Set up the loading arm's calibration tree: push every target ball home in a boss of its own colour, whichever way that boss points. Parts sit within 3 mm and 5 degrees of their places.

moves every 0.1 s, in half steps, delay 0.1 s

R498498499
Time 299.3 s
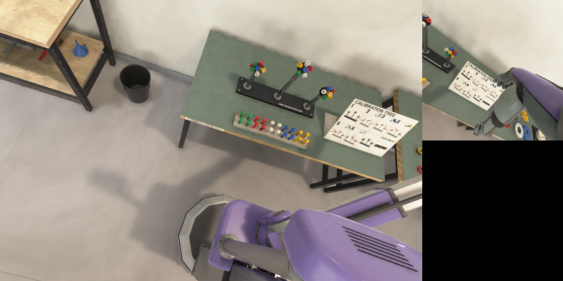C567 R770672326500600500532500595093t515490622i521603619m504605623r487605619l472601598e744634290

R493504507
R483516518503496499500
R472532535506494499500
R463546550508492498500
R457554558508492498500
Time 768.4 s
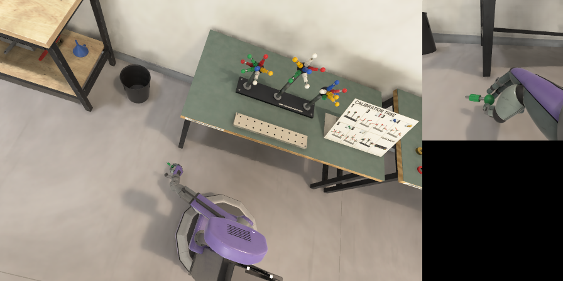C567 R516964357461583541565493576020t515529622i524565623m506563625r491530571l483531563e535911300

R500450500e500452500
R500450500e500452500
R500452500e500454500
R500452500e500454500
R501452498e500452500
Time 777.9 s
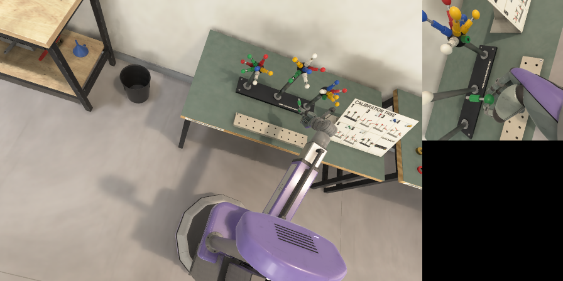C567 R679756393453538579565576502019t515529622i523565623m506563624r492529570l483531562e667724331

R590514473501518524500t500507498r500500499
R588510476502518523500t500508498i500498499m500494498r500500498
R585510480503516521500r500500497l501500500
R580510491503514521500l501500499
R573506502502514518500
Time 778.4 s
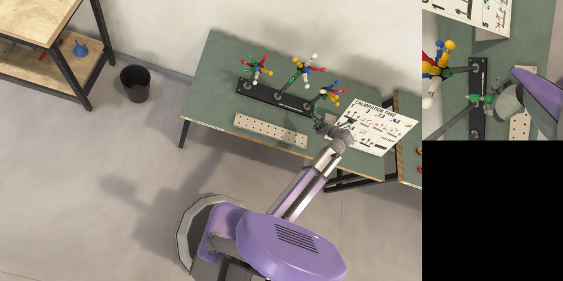C567 R702759388458527587547588495019t515530622i523565622m506563624r492529569l483531561e688727326

R557502519501510513500
R542500530502506508500
R524500533499504504500
R511498527
R503496517t499505498i500499500
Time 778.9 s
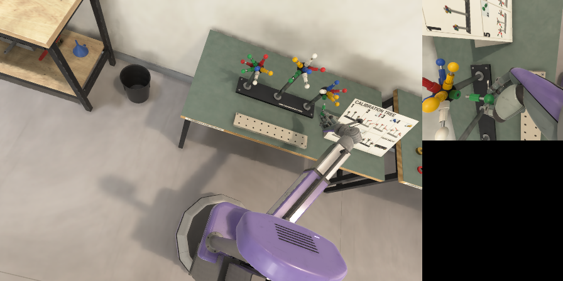C567 R714760394462522590538592493019t515530622i523565622m506563624r492529568l483531560e702729331

Rl500500502
Rr500501500
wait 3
R499498497
hold
hold
R499498497502500501500
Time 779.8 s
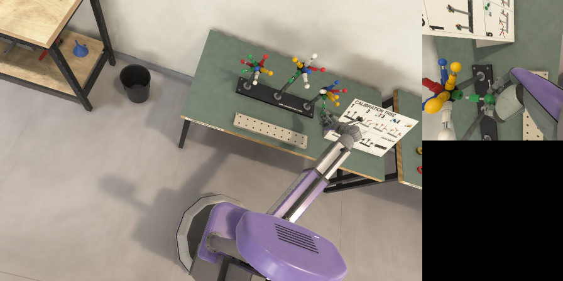C567 R714760396462523590538592493019t515529622i523565622m506563624r492530569l483531562e702728333

hold
hold
hold
R501500503t501510497i499498499m500493497
R500502507500502500500t501512496i499497499m500492497r499500497l501500499
R499502509r499499496l501500497
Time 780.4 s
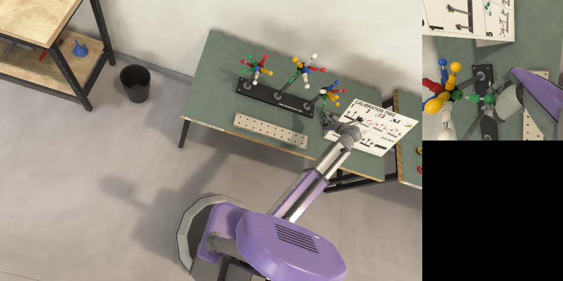C567 R714760396462522590538592493019t515530622i523564622m506563624r492530569l483531562e702729333

R501502510500504500500t500511497
R503500509r500500496l501500497
R503498509
R502496508
R500496507
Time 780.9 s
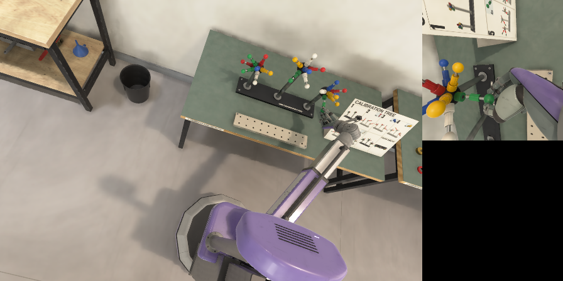C567 R715761399464522591537592493018t515530622i523564622m506563624r492529565l483531557e702729336

R499496504
hold
hold
hold
R501500498504496498500
R501500498506494499500
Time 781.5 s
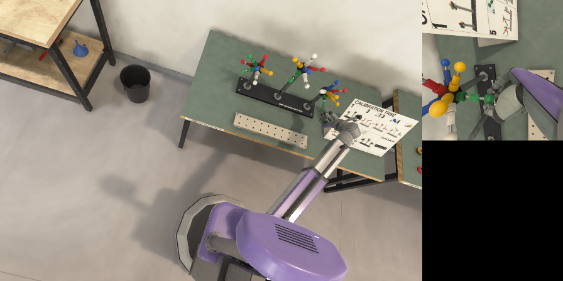C567 R715760400464522591538592493018t515530622i523564622m506563624r492529564l483531557e702729337

R502500501
hold
R501498503
R501498503
R501498503
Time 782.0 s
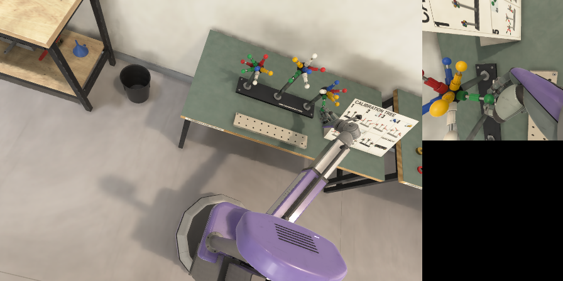C567 R715761401461520590538592496018t515530622i523564622m506563624r492529564l483531557e703730337

R501498503
R501496503
R501496506
hold
R499498504t500512496i500496500m500491497r500499498
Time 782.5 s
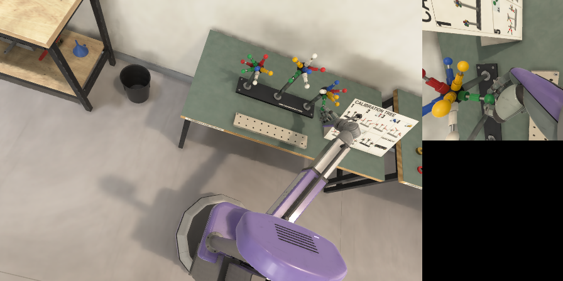C567 R715760402461520590538592496018t515530622i523564622m506563624r492529564l483531557e704730338

Rt500513496
R499498504501500498500t501515495i500495499m500490496
Rm500489496
Rt501515495
Ri499495499
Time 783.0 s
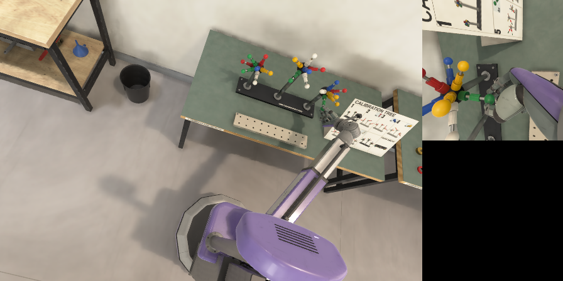C567 R715761402461520590539592496018t514531621i523564622m507563624r492529564l483531557e704730338

R499498502
R499498497
R499498494
R497498491
R497498491t501511497i499497499m499491497
hold
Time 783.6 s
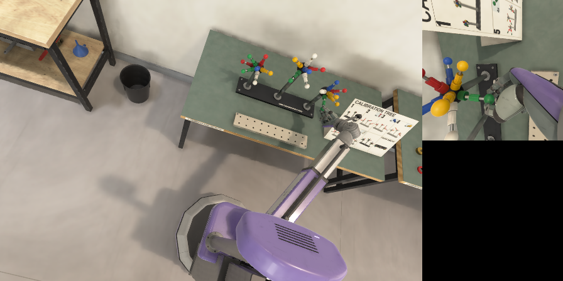C567 R715761401462520590539592496018t514531621i523564623m507563625r492529564l483531557e703730337

hold
hold
R501498498499500502500
R501498498497498501500
R501498498497498501500
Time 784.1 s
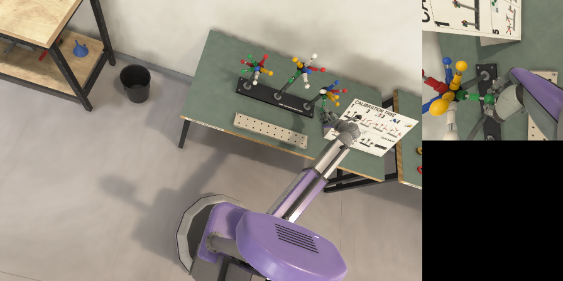C567 R715761400461520590538592496018t515530622i523564622m507563625r492529564l483531557e703730337

R501498498497498501500
R501496498497498501500
R502496501
hold
hold
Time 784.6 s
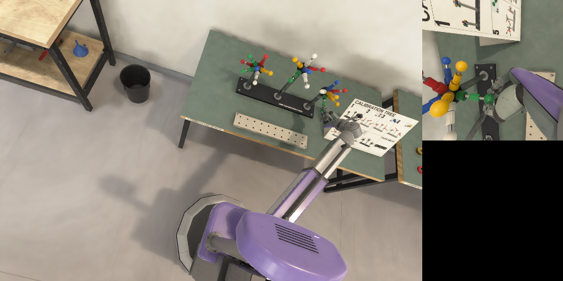C567 R715761401460522589538592494018t515530622i523564622m507563625r492529564l483531557e705729338

hold
R498498499
hold
R496500499
hold
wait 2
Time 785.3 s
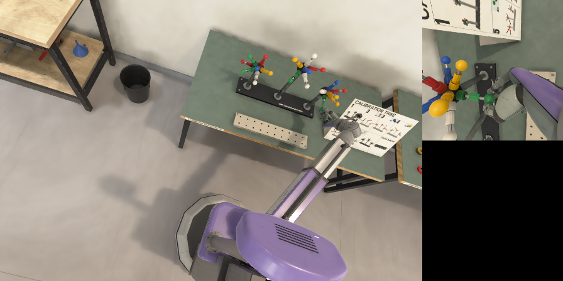C567 R715761401460522589538592494018t515530622i523564622m507563625r492529564l483531557e704729338

hold
R499496502
R501496506
R502496508
R503498507
R501498503
hold
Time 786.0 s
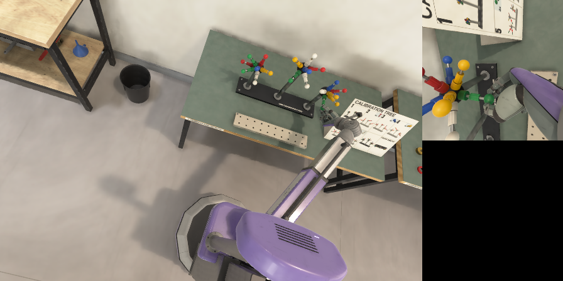C567 R715761402460522589538592494018t515530622i523564622m507563625r492529564l483531557e705729340

hold
R500498500t501516494i499494499m499489496
R501498503t501518493i499493498m499488495
R499496504
R501496506
R502498508
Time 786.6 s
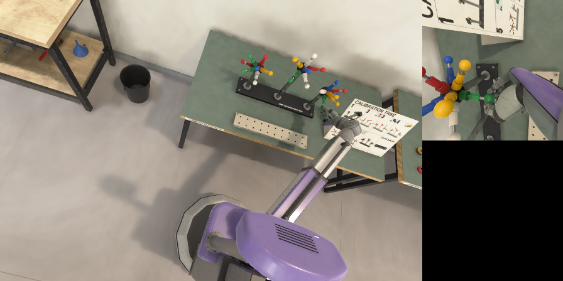C567 R715760403460522589538592494017t515531621i523564622m506563625r492529564l483531557e705729341

R502498508
R502498508
R501496506
R501498506t501519493i499492499m500487495
R502498508t502522491i499491498m500486494
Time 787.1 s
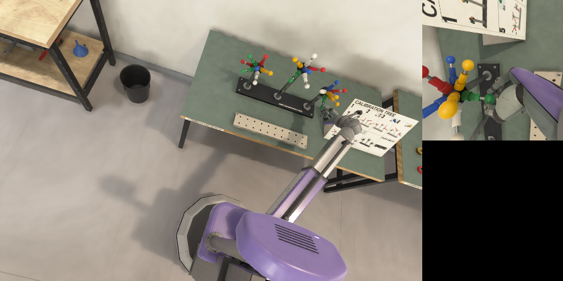C567 R716760405460522589538592494017t515531621i523564622m506562624r492529564l483531557e705728342

R500498507500500500500t502524490i499490497m500485493
Rt503525489i499490497m499484493
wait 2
R499500504
R497500501
R497500498
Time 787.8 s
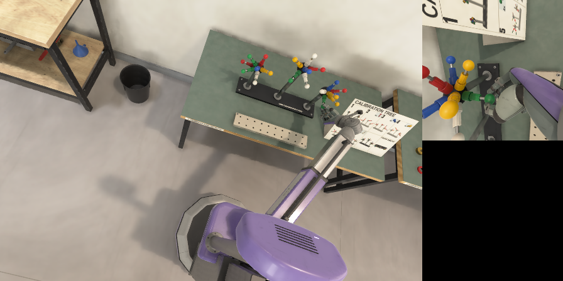C567 R716760405460523589538592494017t515531621i523564622m506562624r492529564l483531557e706728343

R497500498
R497500498
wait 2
Rt500513496i499494499m500492497
Rt499500500i499500500m500501500r499500500l499500500
Rt500499500i500501500r499500500l499500500
Rr501500500l501500500
Rt500500499i500501500m500501500r501500500l501500500
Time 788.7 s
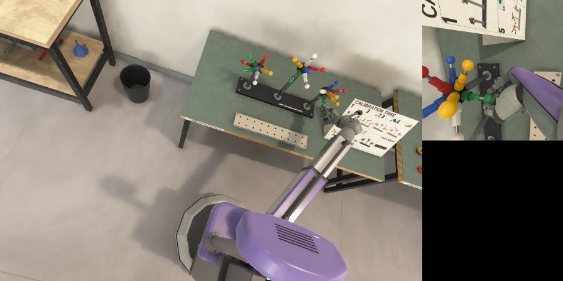C567 R716760405460523589538592494020t516529622i523565623m506564624r492529564l482531556e705728342

Rt500499500i500501500
Rt500496500i500505500m500505500r500500501l500500501
R499498497t499492500i500510500m500509499r499501506l500500506
Rt499493500m500509498l500500505
Rt499496500i501505500r499503507l500501509
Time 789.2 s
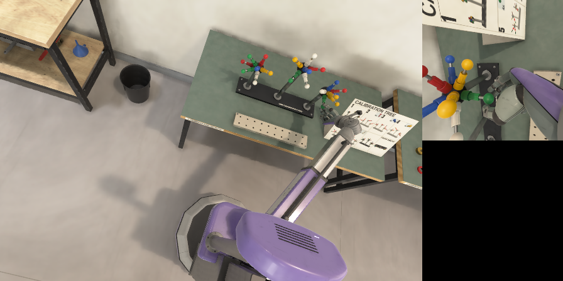C567 R715760405460523589538592494033t515524621i523573623m506570624r492529567l482530559e705728342

Ri501500500m500502499r499501507l500501504
Rr499501507
R498498492i500498500l500500505
R495500482i500498500r500501503l500501506
R493500471
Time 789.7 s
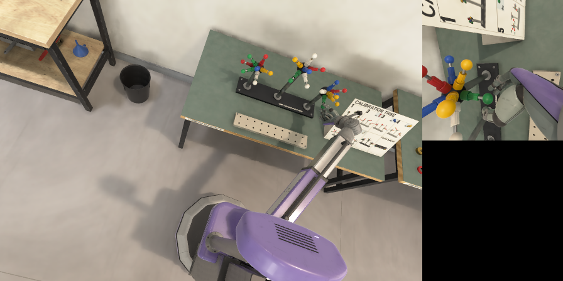C567 R715760404460523589538592494038t515521621i524574623m506574623r491531577l482531567e705728341

R491500463m500499500
R492500461
R493502467
R494502477
hold
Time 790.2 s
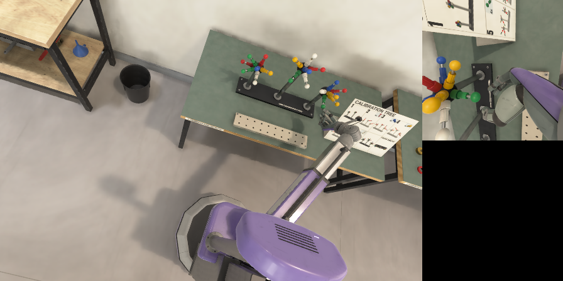C567 R713761396460522589538592494037t515521621i524573623m506573623r491532578l482532570e703729334

hold
hold
R496498488t500496500i500505500m500505500
R493498474t500492500i500509500m500509500
R491492458502500501500t500489500i500511500m500512500
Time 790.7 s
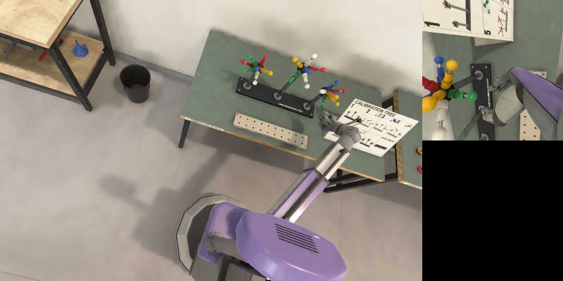C567 R712761393460523589538592494041t515520621i524575623m506575623r491532578l482532570e702730332

R491482448506500502500t500488500i500509500m500512500
R495460442514502504500t500488500i500511499m500511500
R501442443519502508500t500489500i500511499m500511500
R505432446521502509500t500489500i500511498m500511500
R505430446522502507500t500489500i500511497m500511500
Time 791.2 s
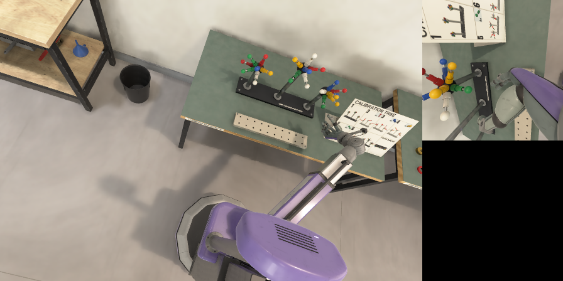C567 R712752380460512591534594503076t515502622i524593622m506593623r491532578l482532570e700727318

R503430445522502507500t500489500i500509497m500510500
R503430445523502508500
R504432447523502508500
R503432449523502508500i500501500
R501440455519502508500
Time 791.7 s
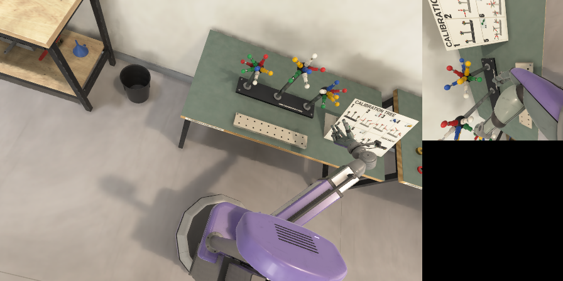C567 R713733366463492592528594520093t515490622i524603619m506605623r491532578l482532570e700720301

R501450462517502507500
R502462472514500504500
R503474481508500503500
R501486491504500501500
hold
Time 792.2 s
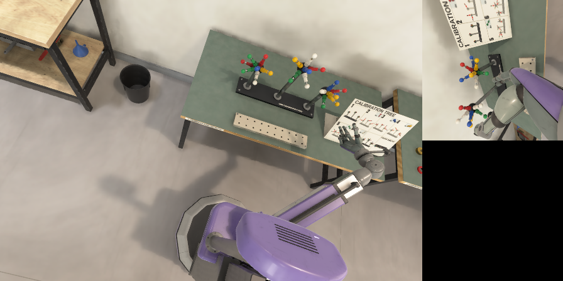C567 R713723359464480591525592530093t515490622i524603619m506605623r491532578l482532570e700716292

hold
hold
hold
hold
R500500500
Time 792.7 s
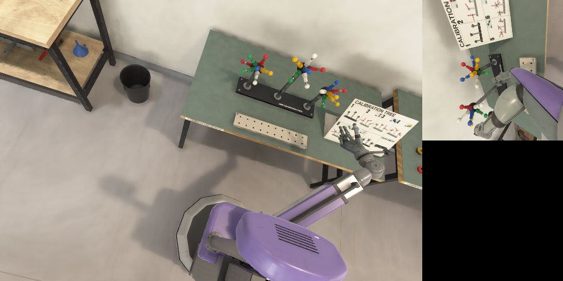C567 R713722359464479591525592531093t515490622i524603619m506605623r491532578l482532570e700716291

hold
hold
hold
hold
hold
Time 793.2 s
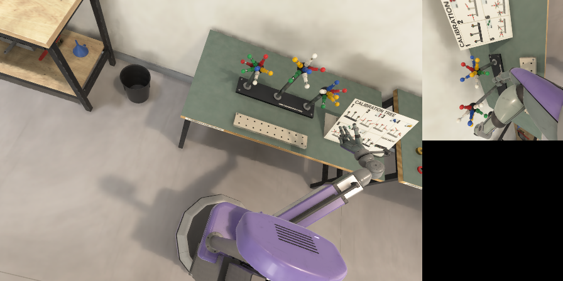C567 R713723359464479591525592531093t515490622i524603619m506605623r491532578l482532570e700716291

done
